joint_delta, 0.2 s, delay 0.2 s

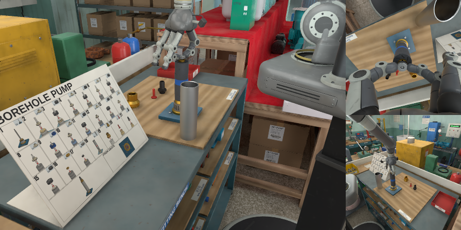R joints -14 15 4 120 -13 52 -85, 482 148 251, 0 3 -100, 0 100 3, 20, tips 0 -25 157, 30 105 172, 0 18 159, -30 101 174. Torso joints 880. Base. Camera -238 860 546, 65 -60 -47, -68 -73 0

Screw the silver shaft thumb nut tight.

R431495429506518490948486t500506497i500495502m500489495r500494502 B500500500
